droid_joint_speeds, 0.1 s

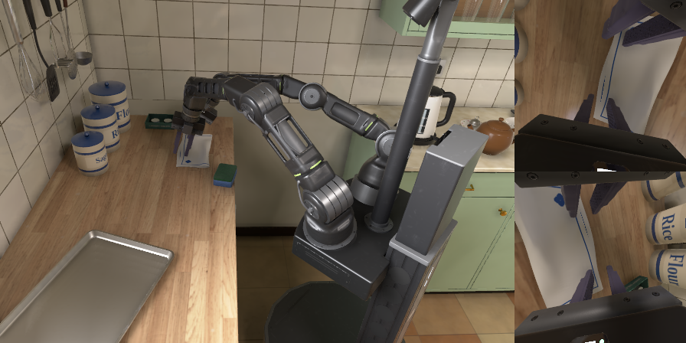R joints -19 71 7 34 -12 51 -114, 762 112 37, 40 39 -83, 59 58 56, 30. L joints -13 45 -8 67 -29 63 -27, 674 206 34, 19 19 -96, -69 -68 -27, 30. Torso joints 527. Camera -315 967 824, 52 -63 -58, -75 -66 5

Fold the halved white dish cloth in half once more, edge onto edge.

[0.07, -0.28, 0.12, 0.44, 0.05, -0.51, -0.07, 0.73, -0.02, 0.01, -0.02, -0.28, -0.04, 0.20, -0.11, 0.73, 0.000]
